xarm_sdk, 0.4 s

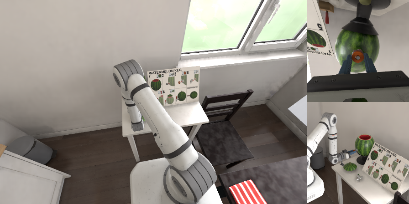R 615 162 167, 100 0 0, 0 97 -26, 31. Base. Head -10 50. Camera 0 137 837, 63 -11 -77, -17 -98 0
arm.set_servo_cartesian([615.2, 162.0, 167.2, -90.4, 75.2, -90.6])
arm.set_gripper_position(242)
base.move(0.0, 0.0, 0.0)
head.move(-10.0, 49.9)

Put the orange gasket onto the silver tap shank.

arm.set_servo_cartesian([618.9, 161.7, 168.0, -90.3, 75.2, -90.5])
arm.set_gripper_position(221)
